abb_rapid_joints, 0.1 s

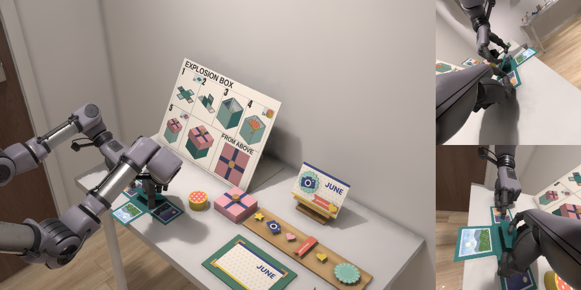R joints 33 -11 82 24 -99 -40, 567 -88 29, -19 7 -98, 56 82 -5, 27, tips 15 17 108, 24 76 109, 5 43 74, -11 40 67, -27 37 59. L joints 38 -5 64 49 -92 -77, 590 66 -9, 2 -27 -96, -7 96 -27, 0, tips 33 -78 95, 27 -110 120, 5 -40 64, -11 -37 59, -27 -36 55. Torso joints 558. Base. Camera -21 -960 974, 57 57 -59, 70 -72 -1
T_ROB_R: MoveAbsJ [32.7,-10.7,81.6,23.8,-98.7,-39.8], vmax, fine, tool0;
T_ROB_R: g_MoveTo 27.3;
T_ROB_R: Set_thumb [15.4,17.2,108.2];
T_ROB_R: Set_index [23.5,75.6,109.2];
T_ROB_R: Set_middle [5.0,43.5,73.8];
T_ROB_R: Set_ring [-11.3,40.1,66.7];
T_ROB_R: Set_little [-27.0,37.2,59.2];
T_ROB_L: MoveAbsJ [37.7,-4.6,63.6,48.5,-91.8,-77.1], vmax, fine, tool0;
T_ROB_L: g_MoveTo 0.0;
T_ROB_L: Set_thumb [33.1,-78.2,94.8];
T_ROB_L: Set_index [26.5,-110.3,120.4];
T_ROB_L: Set_middle [5.0,-39.9,64.0];
T_ROB_L: Set_ring [-11.2,-37.3,59.0];
T_ROB_L: Set_little [-26.9,-36.4,54.7];
Set_torso [558.2];
Set_base [0.0,0.0,0.0];

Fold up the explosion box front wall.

T_ROB_R: MoveAbsJ [31.3,-10.5,81.0,24.1,-97.1,-40.7], vmax, fine, tool0;
T_ROB_R: g_MoveTo 27.2;
T_ROB_R: Set_thumb [15.0,16.6,108.0];
T_ROB_R: Set_middle [5.0,43.5,74.2];
T_ROB_R: Set_ring [-11.3,40.9,66.1];
T_ROB_R: Set_little [-26.8,37.3,59.3];
T_ROB_L: MoveAbsJ [37.5,-4.8,63.6,47.4,-91.7,-77.2], vmax, fine, tool0;
T_ROB_L: Set_thumb [33.1,-78.1,94.8];
T_ROB_L: Set_index [25.5,-104.1,122.4];
T_ROB_L: Set_middle [5.0,-39.8,64.8];
T_ROB_L: Set_ring [-11.0,-37.2,59.0];
T_ROB_L: Set_little [-26.6,-35.9,54.9];
Set_base [0.1,0.0,0.0];
